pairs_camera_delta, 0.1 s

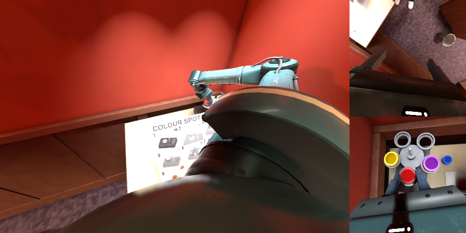R 210 -104 726, 52 38 76, 49 60 -63, 41. L -417 31 103, 0 72 70, -64 53 -55, 110. Base. Head -50 44. Camera 583, 0 -72 -70

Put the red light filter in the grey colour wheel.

R: position x=+0 y=+1 z=+1 grip=-10 | L: position x=+0 y=+0 z=+0 | base forward=+0 left=+0 turn_left=+0.0
